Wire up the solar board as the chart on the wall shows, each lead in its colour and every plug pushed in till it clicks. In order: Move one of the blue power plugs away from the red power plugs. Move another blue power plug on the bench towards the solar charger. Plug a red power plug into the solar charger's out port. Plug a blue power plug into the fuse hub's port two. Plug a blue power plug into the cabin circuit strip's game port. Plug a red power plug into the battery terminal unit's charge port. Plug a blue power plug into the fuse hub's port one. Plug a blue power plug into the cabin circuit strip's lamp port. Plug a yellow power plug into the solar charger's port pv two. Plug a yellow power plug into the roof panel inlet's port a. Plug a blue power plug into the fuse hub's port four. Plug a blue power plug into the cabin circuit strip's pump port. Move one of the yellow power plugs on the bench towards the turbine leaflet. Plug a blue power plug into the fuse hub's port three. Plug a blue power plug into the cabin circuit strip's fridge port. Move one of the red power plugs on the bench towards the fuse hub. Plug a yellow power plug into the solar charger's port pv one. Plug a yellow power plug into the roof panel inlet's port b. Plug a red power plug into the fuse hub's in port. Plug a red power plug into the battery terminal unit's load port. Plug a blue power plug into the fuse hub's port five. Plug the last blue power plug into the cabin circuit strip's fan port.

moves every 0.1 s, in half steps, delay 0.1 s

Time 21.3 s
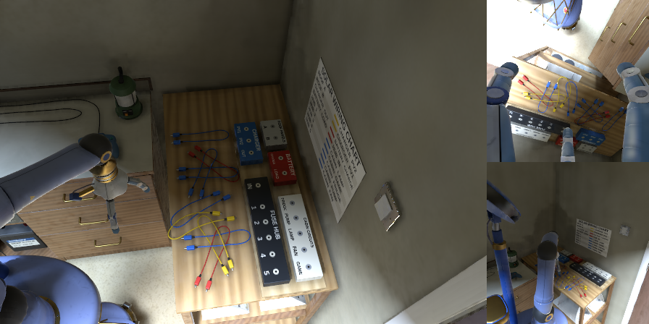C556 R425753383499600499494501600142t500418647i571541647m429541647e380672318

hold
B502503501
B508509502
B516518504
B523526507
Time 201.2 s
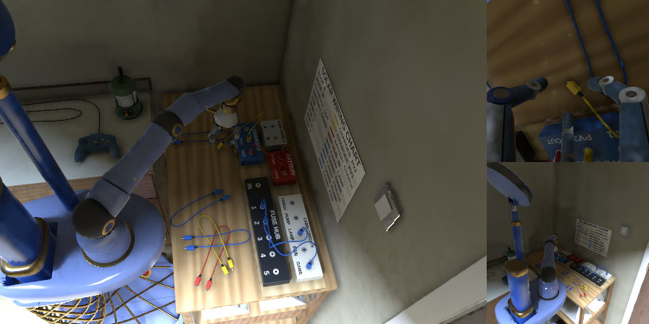C556 R491819491479595479569530566064t500460647i535520646m465520646e454741443

hold
hold
R500506500t500503500i498499500m502499500
R501512502502500499500t500508500i493496500m507496500
R501516502t500512500i490494500m510494500
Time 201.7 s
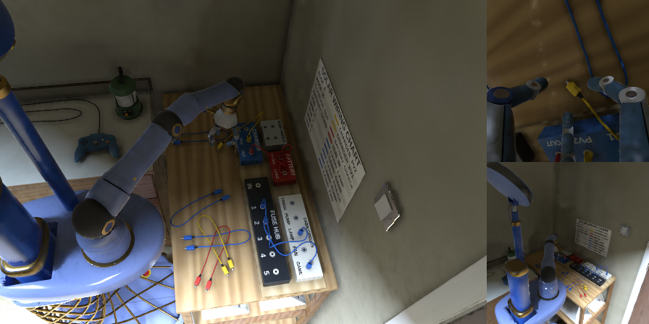C556 R491819491479596479569530566064t500460647i535520646m465520646e454741443

R500518500t500512500i490494500m510494500
R503518500502500499500t500512500i490494500m510494500
R503518500t500502499i497499499m503499499
R500516500t500508497i489494496m511494496
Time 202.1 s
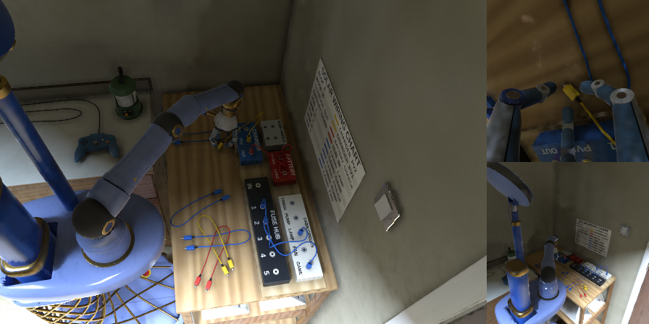C556 R491823491479596480569529566037t500475647i523513646m476513647e454743443

R500512500t500503500i497499500m503498500
Rt500502501
Rt500499501i500500501m500500501
Rt500508497i489493495m511494495
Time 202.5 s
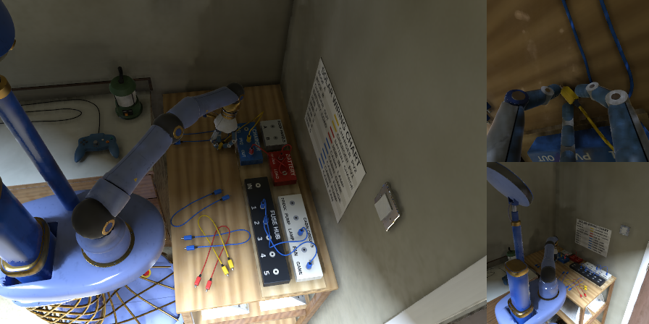C556 R491826491480596480570528566026t500479646i518511646m482510646e454744443

Rt500501500i499499500m501499500
R500500500t500505498i495497498m506497498
R500502500t500508496i489495494m511494494
R500506500t500516492i481489488m520489488
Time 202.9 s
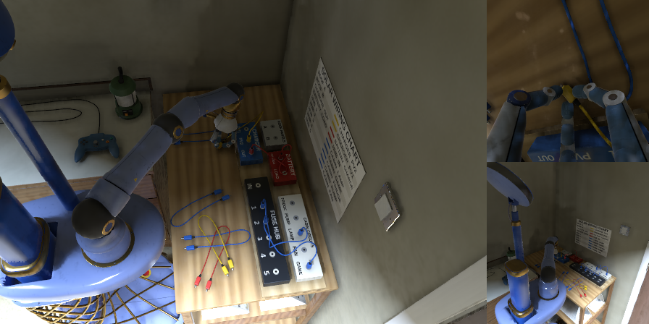C556 R491826491480596480570528566015t500484644i514507644m486507644e454745443

Ri481490488m519490488
Rt500506497i482493489
Rm518494489
R500500500i482494489
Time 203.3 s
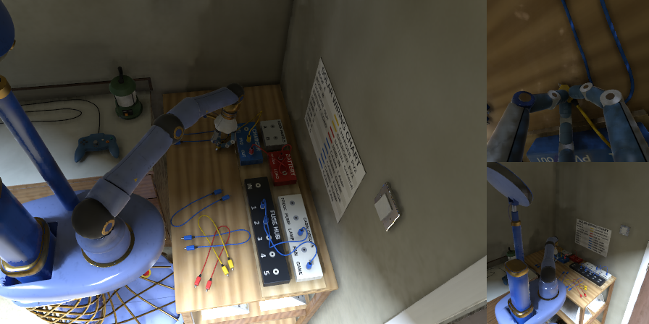C556 R491827491479596480569528566006t500492641i512503643m488503643e454745443

R500492500
R500482500
R499470498i482495489m518495489
R499462498
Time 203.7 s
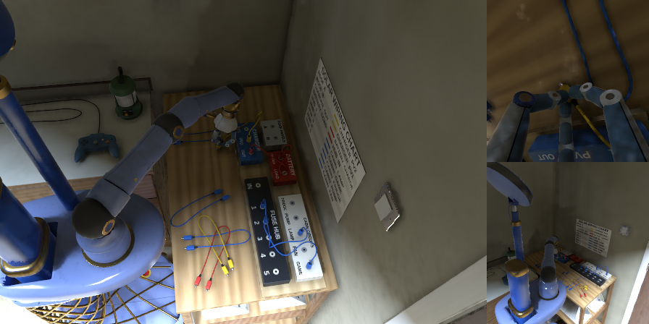C556 R491825492480596480570528566005t500493640i512503642m488503643e454744443

R500458500i481495489
R500462500
R500476500m519495489
Ri481496489
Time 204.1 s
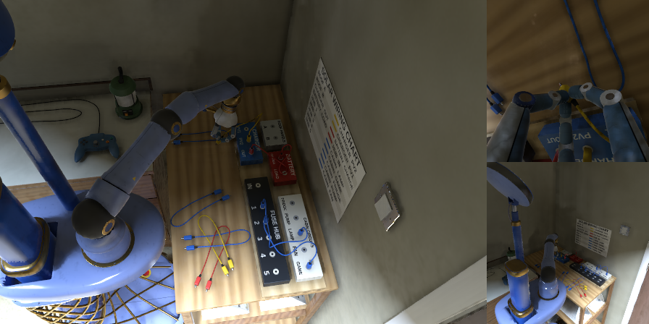C556 R491816492480596481570528566005t500493640i512503642m488503643e453738442

R500498500
Rt500504498
R499496498m519496489
R502480499503500500500e491486501
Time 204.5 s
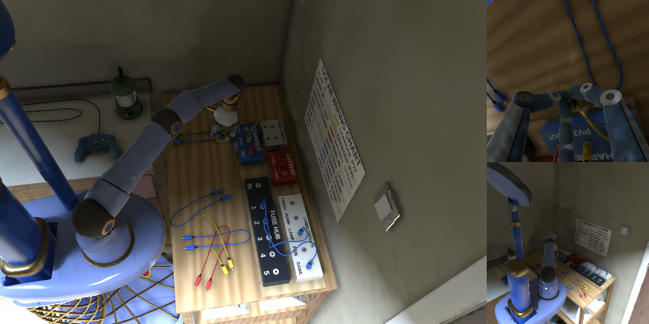C556 R491815491480596480570528566005t500493640i512503642m488503643e453738442

R506458501504498499500
R510436503509494496500
R520422503517492493500i480496489
R538414495525488490500
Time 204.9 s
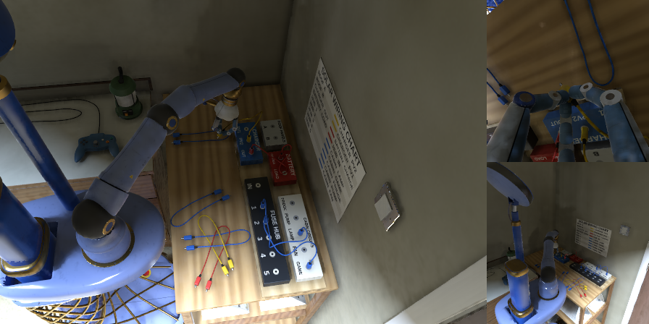C556 R493805492482597486568523570005t500493640i512503642m488503643e452732442

R558416486531484488500t500503498m520496488
R579440466536482485500
R594470456538480481500
R603488462540478477500
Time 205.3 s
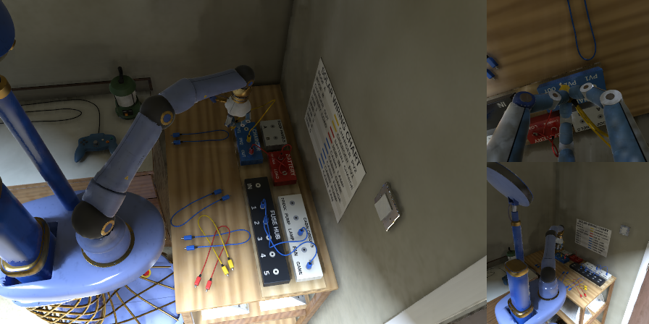C556 R507791488492599509560498580005t500494640i512503643m488503643e452714433

R606496484541478476500i480496488
R595500523540480474500
R581504563538482473500t500502499i479497488m520497488
R567508587535482473500
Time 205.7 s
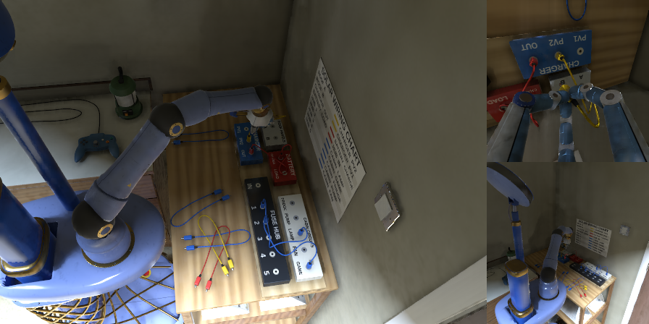C556 R529790490506593537543464583005t500494640i512503643m488503643e460709422

R556518593533484474500
R548542574528488478500m521497488
R539564551523492481500
R525570529515496487500
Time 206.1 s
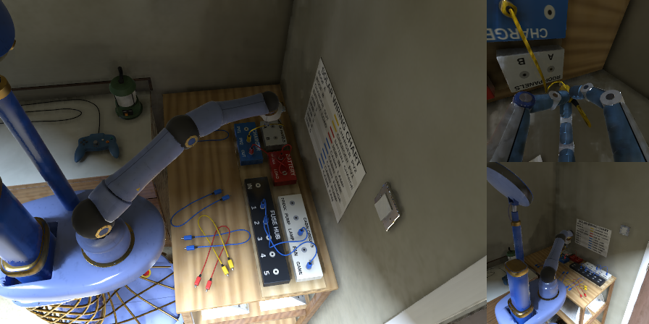C556 R541796507515581556526442577005t500494640i512504643m488503643e469723423

R512566514510498493500t500501500e515542507
R505556507e509534506
R501544502t500507497i481492489m519492489
R500524500
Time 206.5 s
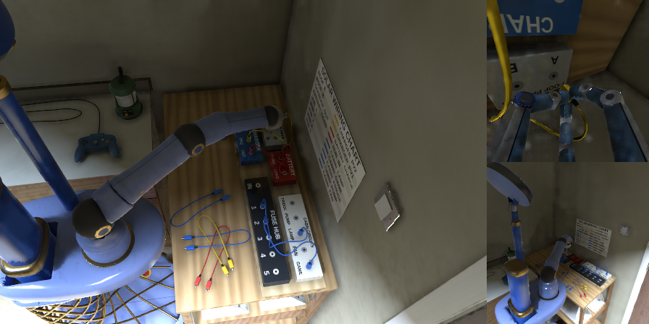C556 R544809510518577561522436574005t500494640i512504643m488503643e473733424

Ri480492489
Rt500507496i479492488m521493488
hold
Rt500508496m521492487
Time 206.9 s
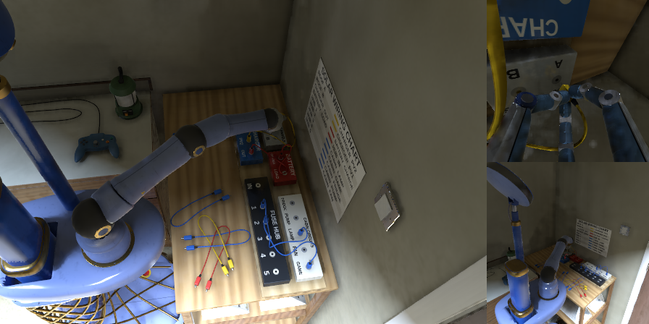C556 R544811510518577561522436574004t500495640i512502644m488502644e473734424

hold
Rm522492487
Ri478492487
R499502498498500501500t500508496
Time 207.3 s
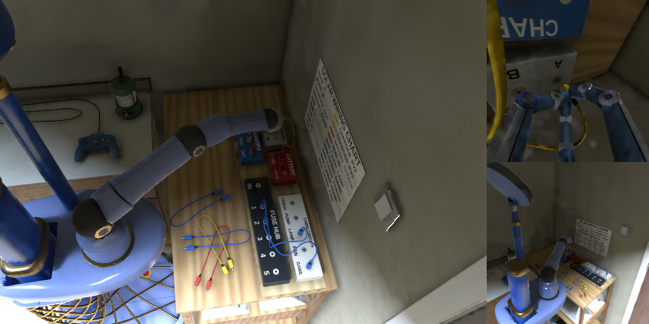C556 R544811510518577561522436574003t500495641i512503644m488502644e473734424

R498504497492500503500i478492486m522492486
R496504498491500504500m523492486
R497504500t500509495i477491486
R500506500
